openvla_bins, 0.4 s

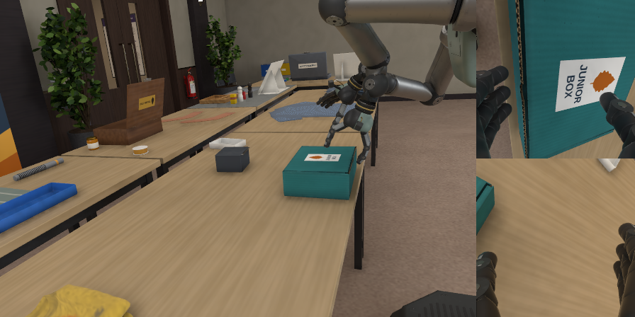R 366 -179 1446, -49 65 58, -10 -70 70, 126, tips 0 -76 145, 23 74 147, 0 74 147, -23 74 147. L 357 -28 1203, -29 85 43, -88 -41 23, 99, tips 0 59 145, 23 -58 147, 0 -57 147, -23 -58 147. Base. Camera 480, -9 -95 -30

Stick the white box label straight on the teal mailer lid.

128 128 128 128 128 128 255 128 128 128 128 128 128 128 128 128 128 128 128 125 138 131 128 128 128 201 128 128 128 128 128 128 128 128 128 128 128 128 128 128 128
